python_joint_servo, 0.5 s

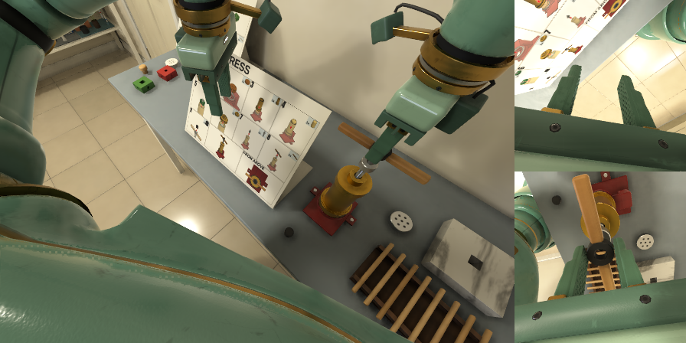R joints 115 26 -90 114 -109 111 -16, 384 -67 299, 0 0 -100, 93 -36 0, 31. L joints 97 53 -70 125 152 -135 -134, 381 219 292, 0 0 -100, -98 -21 0, 44. Torso joints 328. Base. Camera 131 28 548, 46 21 -86, 42 -91 0
right.servo_j([2.004, 0.457, -1.569, 1.992, -1.894, 1.931, -0.287])
right.gripper.move(0.031)
left.servo_j([1.689, 0.923, -1.222, 2.182, 2.648, -2.356, -2.340])
left.gripper.move(0.044)
torso.move(0.328)
base.move(0.000, 0.000, 0.000)

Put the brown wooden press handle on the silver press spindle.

right.servo_j([1.983, 0.459, -1.580, 2.006, -1.911, 1.911, -0.270])
right.gripper.move(0.000)
